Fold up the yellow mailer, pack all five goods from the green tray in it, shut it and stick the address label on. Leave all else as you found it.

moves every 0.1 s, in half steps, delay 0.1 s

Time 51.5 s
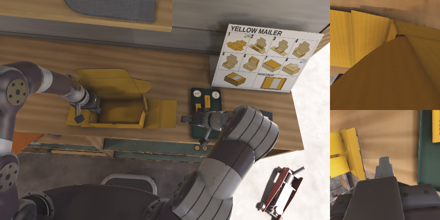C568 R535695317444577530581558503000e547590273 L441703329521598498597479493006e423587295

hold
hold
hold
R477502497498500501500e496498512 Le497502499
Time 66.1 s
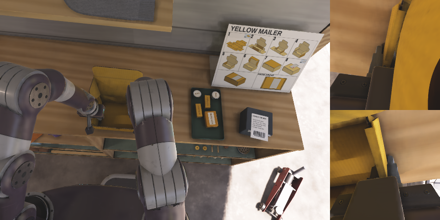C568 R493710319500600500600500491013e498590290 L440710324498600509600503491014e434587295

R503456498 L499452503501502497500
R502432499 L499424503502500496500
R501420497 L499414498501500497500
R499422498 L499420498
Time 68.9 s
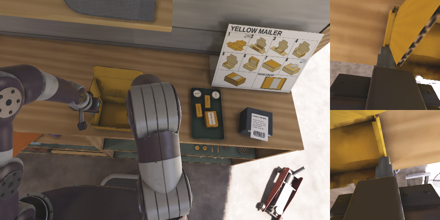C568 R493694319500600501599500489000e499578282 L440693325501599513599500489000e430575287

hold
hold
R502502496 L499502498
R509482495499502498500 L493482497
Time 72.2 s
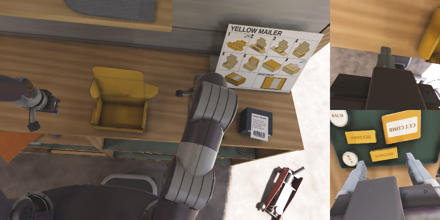C568 R556702332518598501505500400086e531593289 L407684321501599510600500490000e410567279

R509542499
R503522498
R501506497
hold
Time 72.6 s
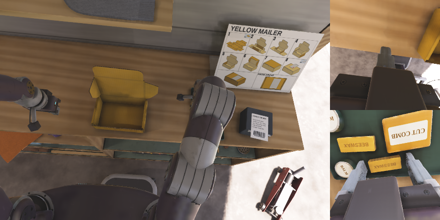C568 R558708332517598501505500400086e533597291 L407684321501599510600500490000e410567278

R499498498500500500475
hold
hold
hold
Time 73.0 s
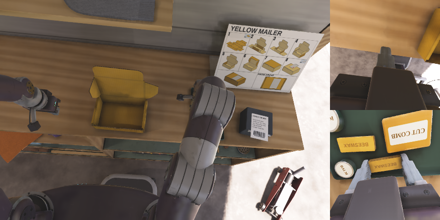C568 R558709332518598501505500400065e533597291 L407684321501599510600500490000e410567279

hold
R499498498500500500495
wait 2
R497460490500496500500
R489426481500492500500
R465432472500474500500e478432471 L498498497e501502502
R443454467500454500500 Le498502504
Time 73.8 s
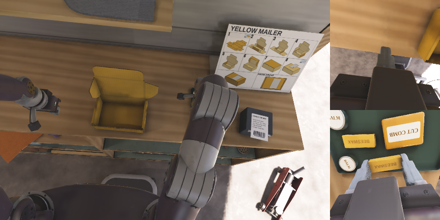C568 R557701330518598502508500400065e531590287 L407684321501599510600500490000e410567279

R430468465498446501500
R427472465498444501500
R427476465498444501500
R424478464498444501500
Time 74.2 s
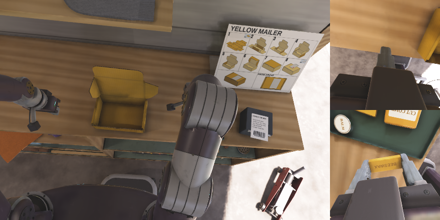C568 R541692323516598509549500413065e521576280 L407684321501599510600500490000e410567279

R420478464498444501500
R415480467498444501500
R406484473498446501500
R398488478498448501500
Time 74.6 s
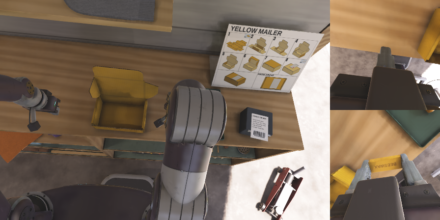C568 R525688317512598514578500437065e514571275 L407684321501599510600500490000e410567279

R392492484498454501500
R388496488499464503500
R387498491499468503500
R387502496499468503500
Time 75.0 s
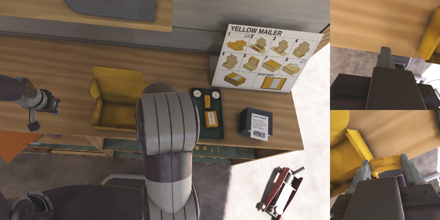C568 R499686315507598517595499469065e499569271 L407684321501599510600500490000e410567279

R390514496499470503500
R401528495499474503500
R440552494501484502500
R479572496
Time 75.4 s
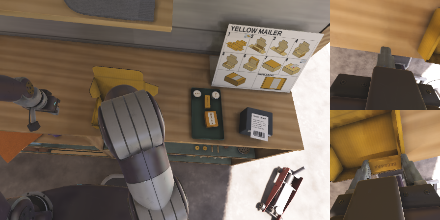C568 R479689315503599517599499487065e490572273 L407684321501599510600500490000e410567279

R496570498
R499558498
R499546498
R499536498501500502514
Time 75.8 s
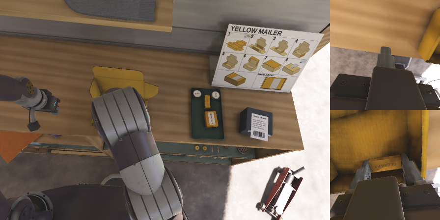C568 R476704315503598517599499489065e485583280 L407684321501599510600500490000e410567279

R500520500501500502507
R502504499
hold
hold
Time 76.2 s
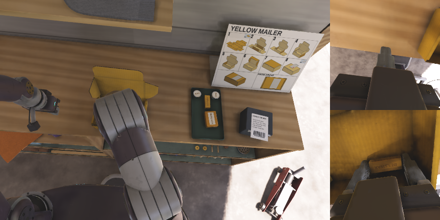C568 R476709315502598517599500489072e485588281 L407684321501599510600500490000e410567279

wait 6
R503498498
hold
hold
hold
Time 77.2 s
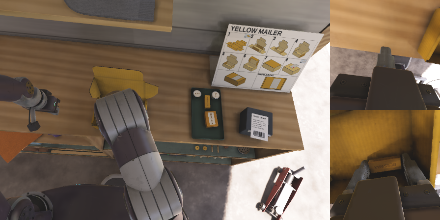C568 R476709315502598518599500489072e485587281 L407684321501599510600500490000e410567279

R499454494
R502412492
R514404489
R534416491499498498500
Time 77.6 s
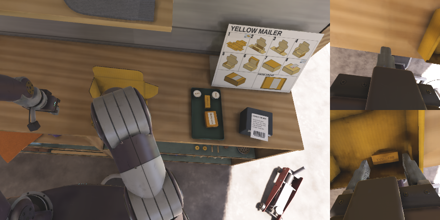C568 R476697314502598518599500489072e486579278 L407684321501599510600500490000e410567279

R565450496
R593480502498496501500
R605496504
R607498503499496498500
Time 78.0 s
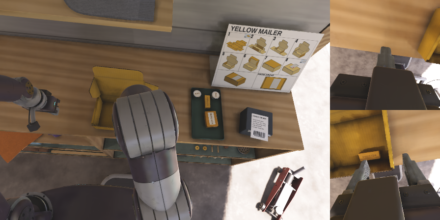C568 R492688314501598518600501492072e496569272 L407684321501599510600500490000e410567279

R609498502501496497500
R609500502501496497500
R610504504499496498500
R608506509499496498500
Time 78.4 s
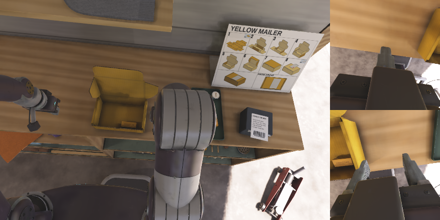C568 R518688314500599517600501495072e514569274 L407684321501599510600500490000e410567279

R610508508502494499500
R608512505502494499500
R606516506501494497500
R605518507501494497500
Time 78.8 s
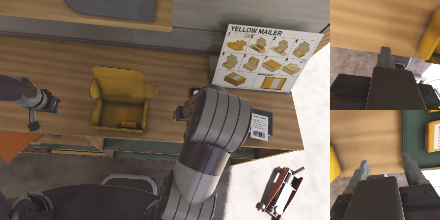C568 R538690316499598517600501499072e525572274 L407684321501599510600500490000e410567279

R607518510501494497500
R605518511501494497503
R604518510501494497500
R597514509501496497496
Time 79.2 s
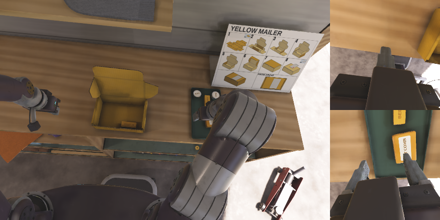C568 R561695318498598517600501504075e539579275 L407684321501599510600500490000e410567279

R559508504501498497500
R521502499
hold
hold
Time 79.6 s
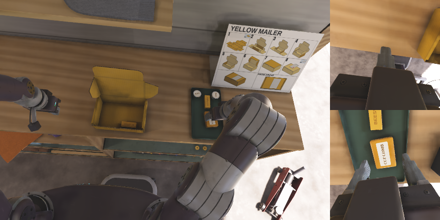C568 R572697319499598518600500506071e547584275 L407684321501599510600500490000e410567279

hold
hold
R499498498
hold
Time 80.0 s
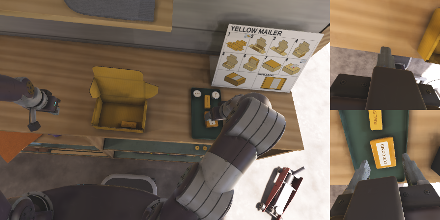C568 R572696319499598518600500506071e547584275 L407684321501599510600500490000e410567279

R497498499
R495496499
hold
R499498498
hold
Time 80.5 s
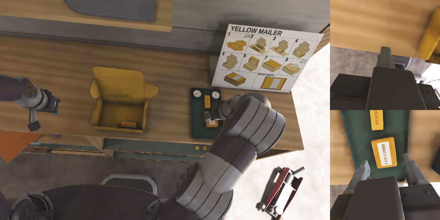C568 R571696319499598518600500506071e547584275 L407684321501599510600500490000e410567279

hold
R498526504
R497554507500502500500
R499556505
R500540504
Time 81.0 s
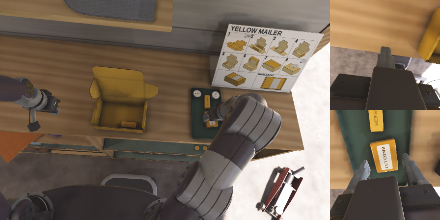C568 R571702320499599517600500505071e548588278 L407684321501599510600500490000e410567279

R499520503
hold
hold
R498498497500500500479
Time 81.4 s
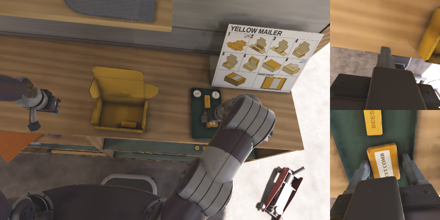C568 R571708321499598517600500505071e549593280 L407684321501599510600500490000e410567279

hold
R499498498
hold
hold
R499498498500500500494
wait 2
R495464491
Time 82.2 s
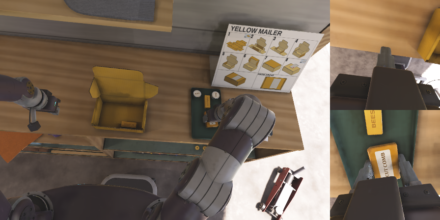C568 R571708321499598517600500505054e549593280 L407684321501599510600500490000e410567279

R485432486
R454432490500504500500
R419448498
R402462503500504500500
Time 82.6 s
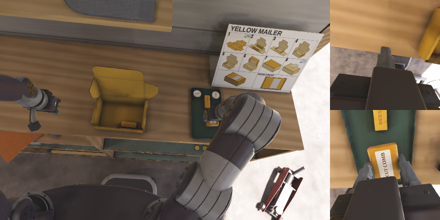C568 R566698320500598518600500504054e544584277 L407684321501599510600500490000e410567279

R395468508500506500500
R393470509499506503500
R393472509499506503500
R392476507501506502500
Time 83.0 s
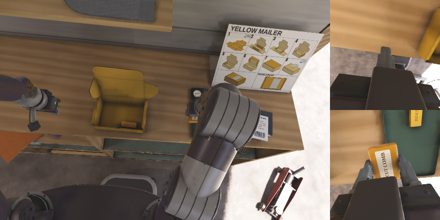C568 R544691322501598518600499499054e530576276 L407684321501599510600500490000e410567279

R392480507501504502500
R392484507499504503500
R393486509499504503500
R391490510501504502500
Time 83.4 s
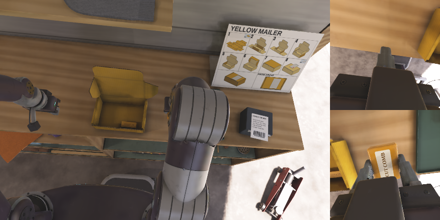C568 R521687324502598517600499495054e515572276 L407684321501599510600500490000e410567279

R391492512501504502500
R391496512501504502500
R390500511501504502500
R399514510
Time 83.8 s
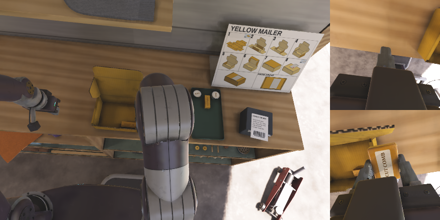C568 R498686327502598518600499492054e502573277 L407684321501599510600500490000e410567279

R414530508499502503500
R447552502
R485570498
R499568498
